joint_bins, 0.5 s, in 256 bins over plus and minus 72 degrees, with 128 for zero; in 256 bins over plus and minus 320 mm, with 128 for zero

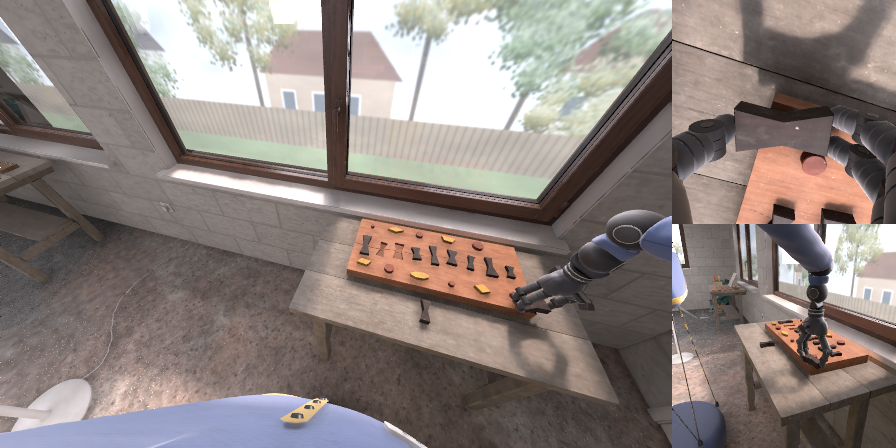R joints 99 66 -122 106 -67 -3 24, 651 -517 72, 0 0 -100, -25 97 0, 79, tips 0 -52 176, 15 49 178, -15 49 178. Torso joints 715. Base. Camera 133 15 794, 68 21 -71, 29 -96 -1

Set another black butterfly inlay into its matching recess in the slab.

130 126 131 131 124 129 126 107 128 128 128 128 128 128 128 128 128 128 128 128 128
